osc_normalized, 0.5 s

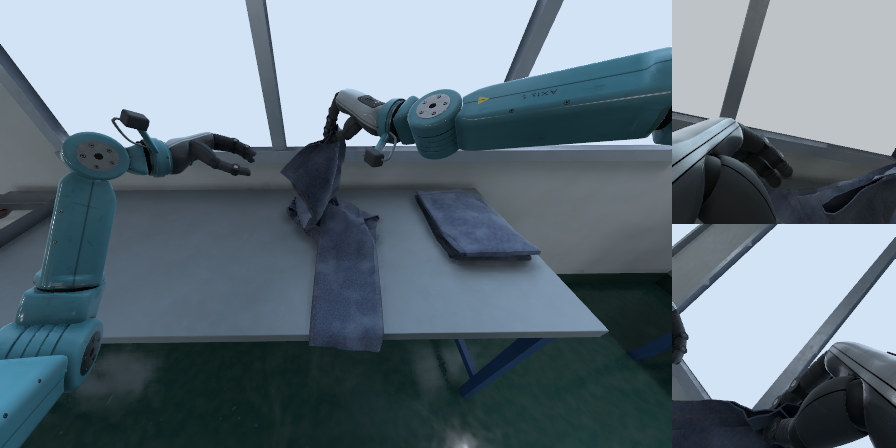R 635 10 401, 54 48 -70, 54 44 72, 0, tips 14 40 125, 21 52 126, 5 51 126. L 607 190 353, 14 -88 -46, -99 -12 -8, 51, tips 15 -14 124, 21 -80 125, 4 -80 125. Base. Head 0 40. Camera 159 0 558, 77 0 -64, 0 -100 0

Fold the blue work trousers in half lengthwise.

[-0.008, -0.003, -0.006, 0.005, -0.005, 0.022, 1.00, 0.000, 0.000, 0.000, 0.000, 0.000, 0.000, 0.000, 0.000, 0.000, 0.009, 0.021, -0.011, -0.057, 0.084, 0.019, -0.08, 0.000, 0.000, 0.000, 0.000, 0.000, 0.000, 0.000, 0.000, 0.000, 0.000, 0.000, 0.000, 0.000, 0.000]
